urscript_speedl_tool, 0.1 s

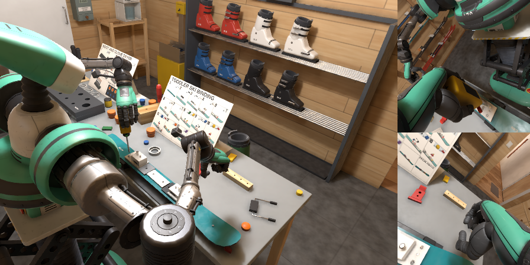R 75 641 714, 0 100 1, 70 -1 71, 7, tips 17 31 106, 18 63 107, 7 44 74, -10 40 66, -21 39 60. L -265 578 930, 2 100 -1, -23 2 97, 36, tips 16 -21 124, 21 -72 125, 4 -71 126, -12 -63 121, -28 -68 109. Base. Camera 817, 3 55 83, 100 -5 0

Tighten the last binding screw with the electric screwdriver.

speedl(in_tool([0.000, 0.000, 0.000, 0.00, 0.00, 0.00]), a=5) # right
rq_move(237) # right
set_thumb([0.000, 0.000, 0.000]) # right
set_index([0.000, 0.000, 0.000]) # right
set_middle([0.000, 0.000, 0.000]) # right
set_ring([0.000, 0.000, 0.000]) # right
set_little([0.000, 0.000, 0.000]) # right
speedl(in_tool([0.000, 0.000, 0.000, 0.00, 0.00, 0.00]), a=5) # left
rq_move(201) # left
set_thumb([0.000, 0.000, 0.000]) # left
set_index([0.000, 0.000, 0.000]) # left
set_middle([0.000, 0.000, 0.000]) # left
set_ring([0.000, 0.000, 0.000]) # left
set_little([0.000, 0.000, 0.000]) # left
set_base([0.000, 0.000, 0.00])
